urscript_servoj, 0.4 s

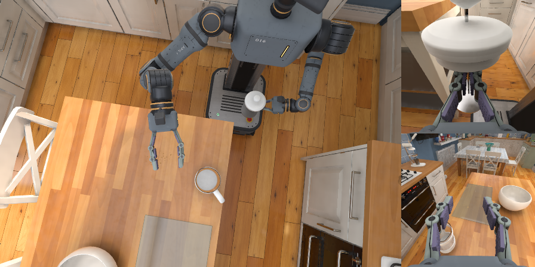R joints 46 43 120 50 -80 14, 595 -270 1336, 93 24 -26, 25 -97 0, 58. L joints -41 11 119 85 -77 -99, 232 28 852, 9 -96 -26, -100 -9 0, 4. Torso joints 725. Camera 625 -173 2062, -17 -3 -98, -16 99 0
servoj([0.7996, 0.7422, 2.1024, 0.8712, -1.4007, 0.2499]) # right
rq_move(115) # right
servoj([-0.7105, 0.1872, 2.0836, 1.4886, -1.3445, -1.7298]) # left
rq_move(246) # left
set_torso([0.725])

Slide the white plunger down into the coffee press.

servoj([0.8008, 0.7417, 2.1019, 0.8713, -1.4018, 0.2495]) # right
servoj([-0.6871, 0.2063, 2.0999, 1.4989, -1.3423, -1.6895]) # left
rq_move(255) # left
